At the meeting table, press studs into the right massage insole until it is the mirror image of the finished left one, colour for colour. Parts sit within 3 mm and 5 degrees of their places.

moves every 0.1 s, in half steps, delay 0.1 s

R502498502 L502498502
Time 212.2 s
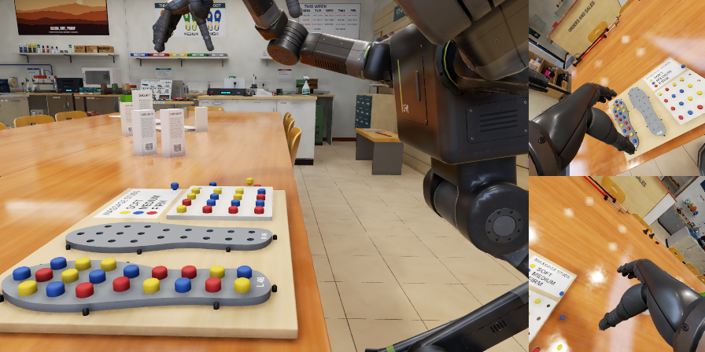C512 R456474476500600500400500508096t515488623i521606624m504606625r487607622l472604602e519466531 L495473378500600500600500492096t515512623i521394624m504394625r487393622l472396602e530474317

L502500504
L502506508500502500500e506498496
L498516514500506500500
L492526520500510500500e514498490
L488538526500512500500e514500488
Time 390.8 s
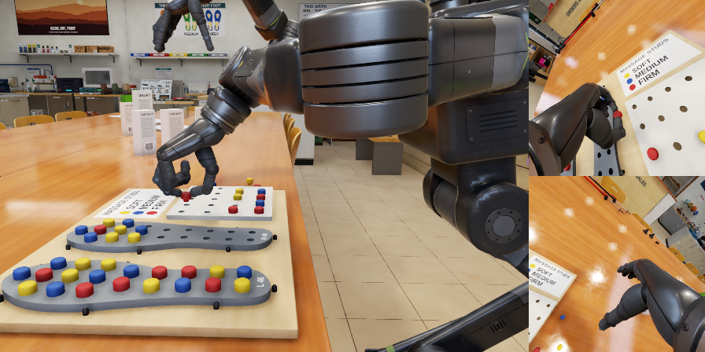C512 R456474476500600500400500508096t515488623i521606624m504606625r487607622l472604602e519466531 L467542401500600499600500500005t518468606i518440608m507456565r490458558l478459552e519494328

L474498476502544500500t500495497i501507496l500499499
L472498476502544502500t500494497i501508496r500500499
L470498476502542500500
L472498476500544500500
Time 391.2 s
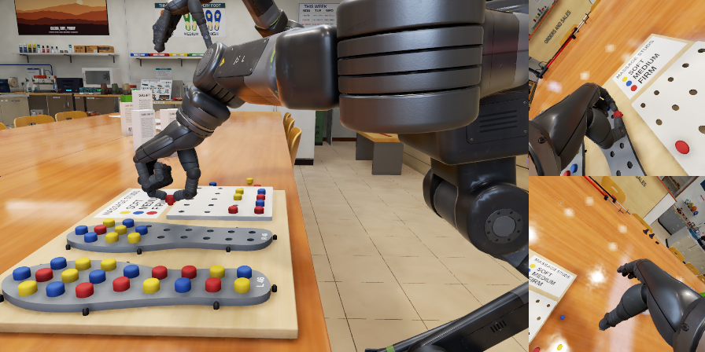C512 R456474476500600500400500508096t515488623i521606624m504606625r487607622l472604602e519466531 L462542396500600500596500471005t518467606i518440608m507455563r490457556l478458551e525492321

L474500478500544500500i502508495
L474502480500544502500
L476508482500542502500
L484512486500536502500e500500502
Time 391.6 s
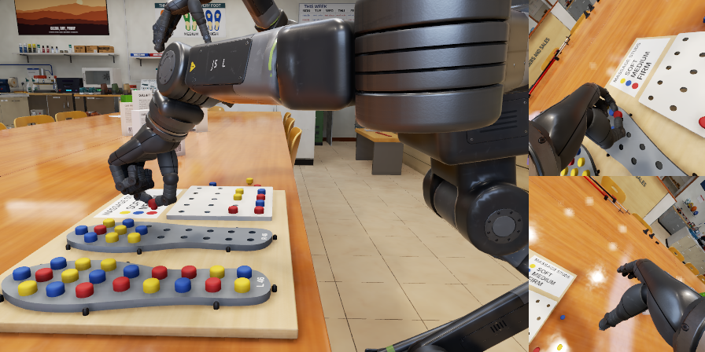C512 R456474476500600500400500508096t515488623i521606624m504606625r487607622l472604602e519466531 L456542392500600500583500445005t518467606i519440608m507455563r490457556l478458551e528492319

L494514492500530500500
L500512498500518500500
L504510502t500495498i501507496
Lt499498499i500505497
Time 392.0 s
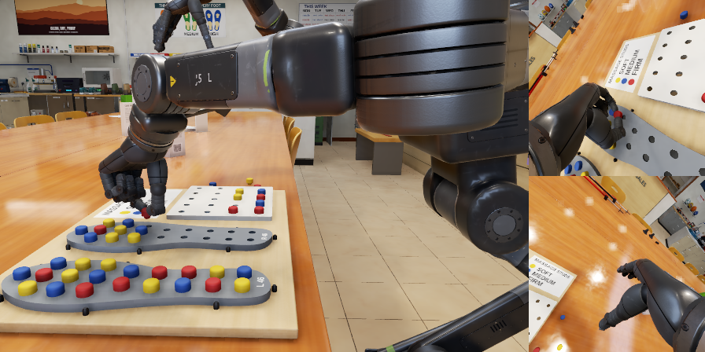C512 R456474476500600500400500508096t515488623i521606624m504606625r487607622l472604602e519466531 L455545390500600500573500431005t518467606i519440608m507455563r490457556l478458551e528492319

L504500502i500504498
Lt500499499m500501501r500500501l501501501
Lm500501502
L502496500
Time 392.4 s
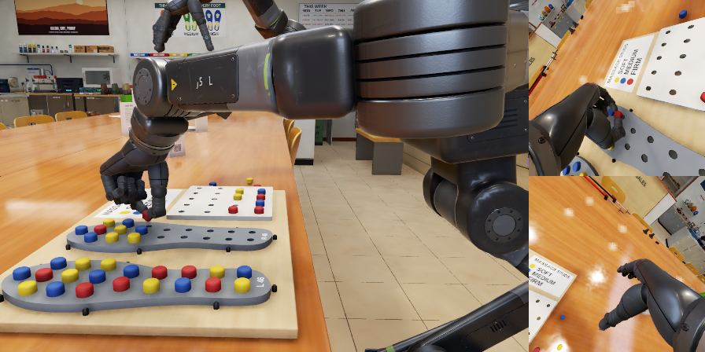C512 R456474476500600500400500508096t515488623i521606624m504606625r487607622l472604602e519466531 L455546391500600500573500432004t518467606i518440608m507455564r490457557l478459552e528492319

hold
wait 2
L500500500
L498504500
L500506500
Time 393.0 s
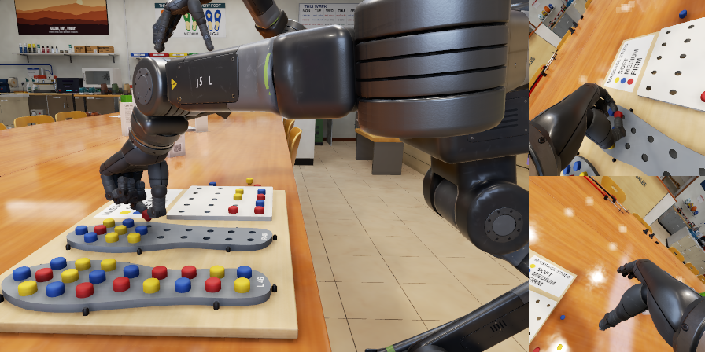C512 R456474476500600500400500508096t515488623i521606624m504606625r487607622l472604602e519466531 L455546390500600500573500432004t518467606i518440608m507456565r490457557l478459552e528492319

L502506500
L504504498
L504504498
hold
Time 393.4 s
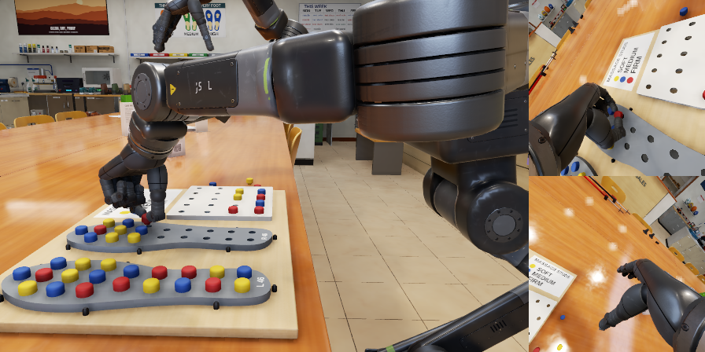C512 R456474476500600500400500508096t515488623i521606624m504606625r487607622l472604602e519466531 L455547390500600500573500432004t518467606i518440608m507456565r490457557l478459552e528493319

L502500502
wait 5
L500498502
hold
hold
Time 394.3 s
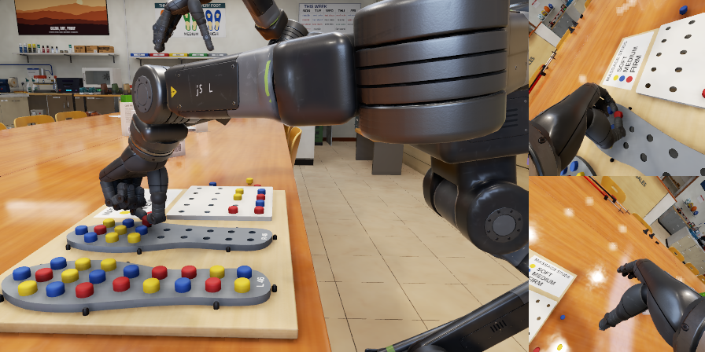C512 R456474476500600500400500508096t515488623i521606624m504606625r487607622l472604602e519466531 L455548390500600500573500432004t518467606i518440608m507456565r490457557l478459552e528493319

L502498502
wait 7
L500500502
hold
L500504502
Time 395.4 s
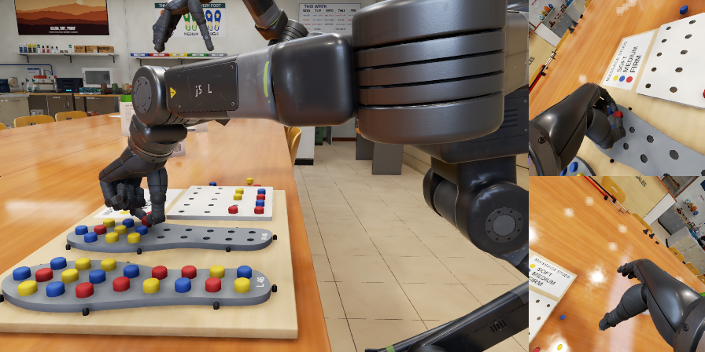C512 R456474476500600500400500508096t515488623i521606624m504606625r487607622l472604602e519466531 L455548390500600500573500432004t518467606i518440608m507456565r490457557l478459552e528493319

L500506500t499497499i501505498
L500508500t499498498i501504498
L502510500t499497498i501505498m500500499
L502514502t499496498r500500499l500500499
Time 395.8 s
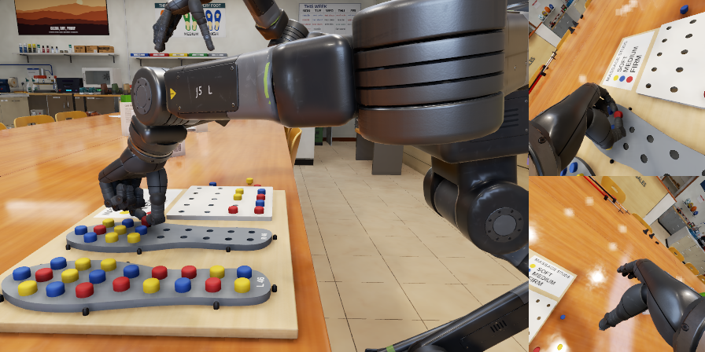C512 R456474476500600500400500508096t515488623i521606624m504606625r487607622l472604602e519466531 L454548390500600500573500432004t518468606i518441607m507456565r490457557l478459552e528494319

L502516502t499495498i501506498m500499498
L502518502t499494497i501507497l500499499
L502512502i501508496
hold
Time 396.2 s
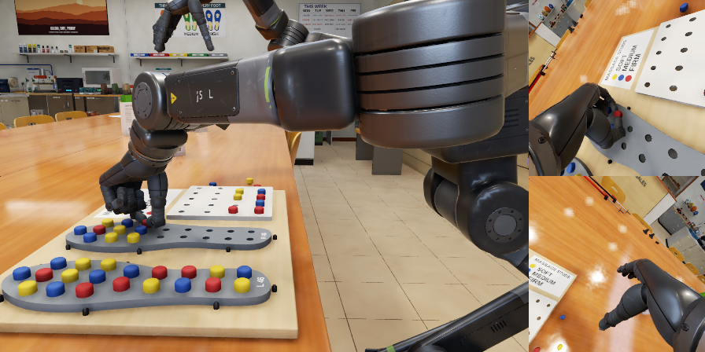C512 R456474476500600500400500508096t515488623i521606624m504606625r487607622l472604602e519466531 L455550390500600500573500432004t518467605i518440608m507455563r490457556l478459551e528494319

hold
hold
L500508502t500497499i501504498
L500504502t500499500i500501500
L500502502t500501500i500499500
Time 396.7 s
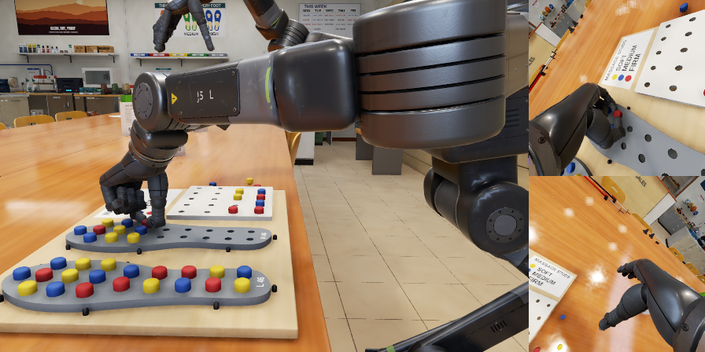C512 R456474476500600500400500508096t515488623i521606624m504606625r487607622l472604602e519466531 L455550390500600500573500432005t518467605i518440608m507455563r490457556l478458551e528494319

L500500502t500502501i500498500
L500498502t500503500i500497500
L500496502t499504500i499497500
L500492502t499504500
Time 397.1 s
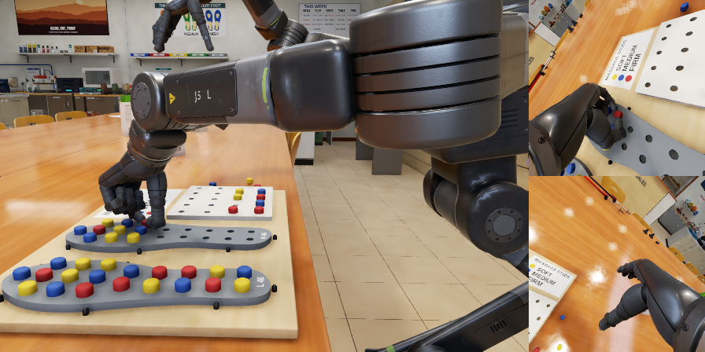C512 R456474476500600500400500508096t515488623i521606624m504606625r487607622l472604602e519466531 L454550390500600500573500432008t518469605i518437608m507455563r490457556l478458551e528494320

L502484502i500498500m500500501r500500501l500500501
L504474502t500500501m500501505r500501502l501502503
L506468504m500502507r500502506l501503504
L512466508500504500500t500499501m500502508r500501504l500501504
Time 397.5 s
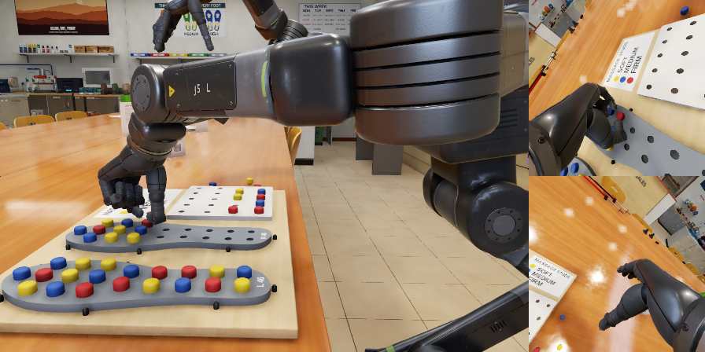C512 R456474476500600500400500508096t515488623i521606624m504606625r487607622l472604602e519466531 L454547390500600500573500432012t517472605i518435608m507456566r490458558l478459553e528494319

L524470514500506500500m499500506l500501503
L544478526500508500500r500500502
L564484539500510500500m500500502l500500502e508490492
L584492553500512500500m500500501r500500502
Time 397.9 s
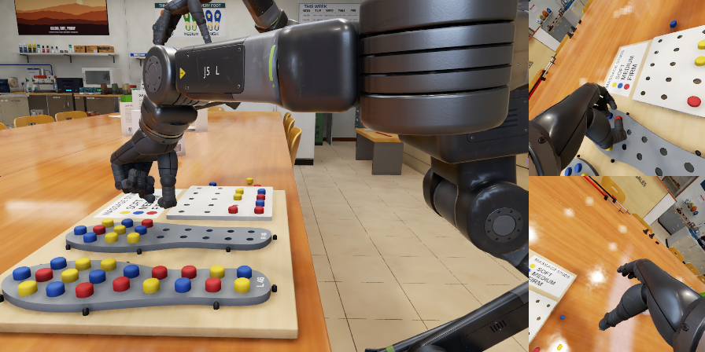C512 R456474476500600500400500508096t515488623i521606624m504606625r487607622l472604602e519466531 L460542394500600500570500429011t517471606i518435608m506456573r490459562l478461557e529492318

L595496561500512500500m500500501r500500502l501500502
L601500565500512500500r500500502
L599500563500512500500
L591500559500512498500r500501501l500500501
